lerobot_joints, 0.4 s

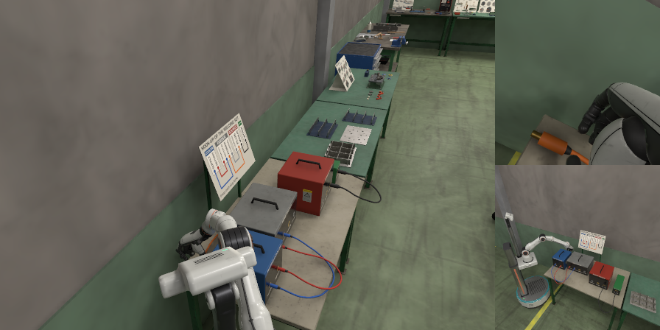R joints 12 49 74 28 53 -83, 768 -26 44, -15 10 -98, 84 54 -7, 23, tips 23 36 155, 24 98 157, 9 62 106, -14 57 94, -30 55 85. Torso joints 559. Base. Camera -429 299 1318, 75 -40 -52, -49 -87 -3
{"j1.pos": 12.5, "j2.pos": 49.4, "j3.pos": 73.9, "j4.pos": 28.2, "j5.pos": 53.4, "j6.pos": -83.1, "grip.pos": 17, "thumb_x.pos": 23.5, "thumb_y.pos": 35.8, "thumb_z.pos": 154.8, "index_x.pos": 23.6, "index_y.pos": 97.7, "index_z.pos": 156.9, "middle_x.pos": 9.0, "middle_y.pos": 62.2, "middle_z.pos": 105.6, "ring_x.pos": -14.4, "ring_y.pos": 56.6, "ring_z.pos": 93.6, "little_x.pos": -30.1, "little_y.pos": 55.1, "little_z.pos": 84.9, "t1.pos": 559.0, "forward.pos": 0.0, "left.pos": 0.0, "turn_left.pos": 0.0}

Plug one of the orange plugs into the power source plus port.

{"j1.pos": 12.3, "j2.pos": 49.1, "j3.pos": 74.7, "j4.pos": 28.7, "j5.pos": 52.5, "j6.pos": -83.1, "grip.pos": 16, "thumb_x.pos": 23.4, "thumb_y.pos": 36.2, "thumb_z.pos": 154.8, "index_x.pos": 23.5, "index_y.pos": 97.7, "index_z.pos": 156.8, "middle_x.pos": 9.0, "middle_y.pos": 62.2, "middle_z.pos": 105.7, "ring_x.pos": -14.5, "ring_y.pos": 56.7, "ring_z.pos": 93.4, "little_x.pos": -29.5, "little_y.pos": 55.0, "little_z.pos": 85.1, "t1.pos": 558.9, "forward.pos": 0.1, "left.pos": 0.0, "turn_left.pos": 0.0}
